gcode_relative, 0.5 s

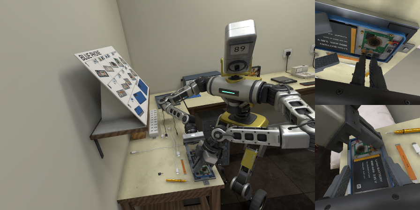R 448 32 33, 50 66 -56, 80 -60 0, 68. L 510 66 32, 44 -32 -84, 60 80 0, 9. Base. Camera 899 425 612, -51 -75 -41, -77 62 -17

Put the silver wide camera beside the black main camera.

T1 G91 G1 X-0.4 Y0.7 Z0.0
T2 G91 G1 X-0.3 Y-0.7 Z1.7 A0.0 B0.0 C0.0 S8.4
